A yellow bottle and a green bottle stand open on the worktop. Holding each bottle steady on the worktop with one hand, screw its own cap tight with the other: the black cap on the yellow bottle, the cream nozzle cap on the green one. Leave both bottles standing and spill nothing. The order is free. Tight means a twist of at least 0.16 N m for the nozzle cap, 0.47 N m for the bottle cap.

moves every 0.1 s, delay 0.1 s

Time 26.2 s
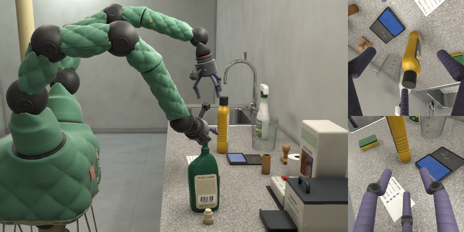C513 R535593590546543578588464468054e464500512 L542559616527596505405525517102e443479626

R469498444476503490500 L482509469494480487500
R468498443476502491500 L481509470494480487500
R467499441476502492500 L481509470493480486500
R467499440475501494500 L481508469492480486500
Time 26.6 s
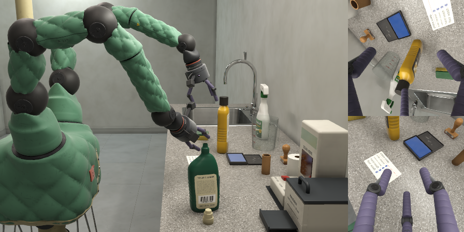C513 R525593572554556563582447477054e451490504 L536563606539592507408539493102e433477624

R466499439475500495500 L482508470492481486500
R466498438474500497500 L482509470491481486500
R465499437474499499500 L482509470491482486500
R464498435474498500500 L481509470490482486500
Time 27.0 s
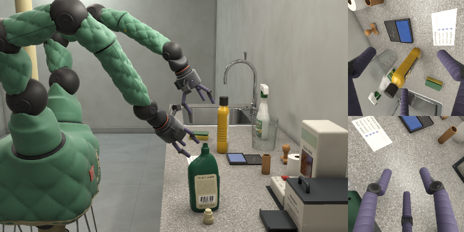C513 R514593552558568545578438493054e433485497 L530566596551585509420551470102e425479621

R463498435475497502500 L481508470489482485500
R463498434476496504500 L481509470488483485500e480518491
R463498434476496506500 L482509470488483485500e484515491
R464498433477495507500e470483489 L482509470487484485500e488512491
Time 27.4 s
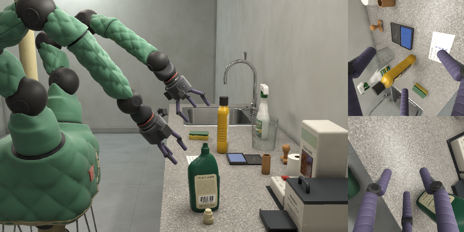C513 R502593531555579528579440512054e414482493 L524569587563577511437558449102e417485619

R469497432478494509500e481481488 L482509470487484485500e491511490
R476497430479493511500 L482509470486485485500e493511490
R489497431480492513500 L482509469486485485500e498508488
R504497432481491515500 L483510467485486485500e504506485
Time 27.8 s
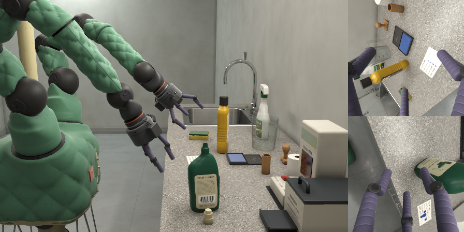C513 R493592509546588511583453531054e406476489 L519573577573567512458558431102e414488616

R520497436483490516500 L483512462485486485500e510505479
R535496441486490517500 L483514457484487485500e515507472
R544496447489490516500 L484516450484488485500e521509462
R550496452492490516500 L485518445484489485500e525510453
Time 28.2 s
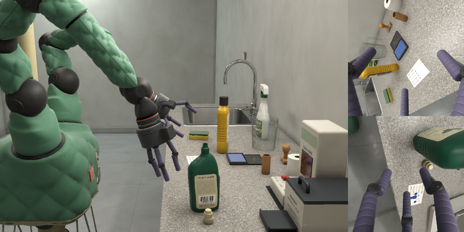C513 R500591488529596499585474547054e418471483 L513577564581557514479551416102e416490609

R548497458494491514500 L486520442485490485500e527512445
R540497467497493511500 L488521440485491486500e526517439
R529497477498494508500 L489521439486492487500e517527440
R517497487 L489521437486493487500e510533441
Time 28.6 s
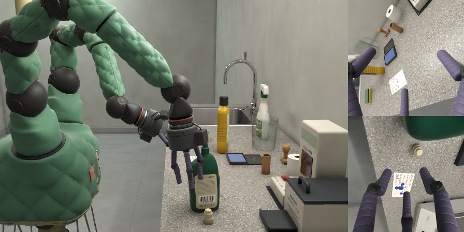C513 R515591475514599496582490556054e435476479 L509584545587546515496538407102e424494593

L488522437486494487500
L488523437486495488500
L489522437486495488500
L490522438486495488500
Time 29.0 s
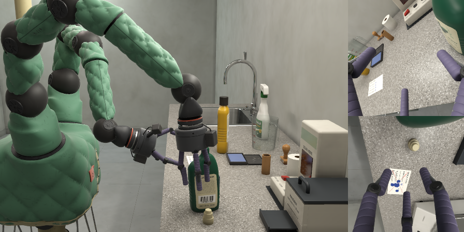C513 R518591472512599495581493558054e439478478 L506591524592536516508523403102e426505573

L490522440486496489500
L492519447488497490500
L493514458490498492500
L495508473
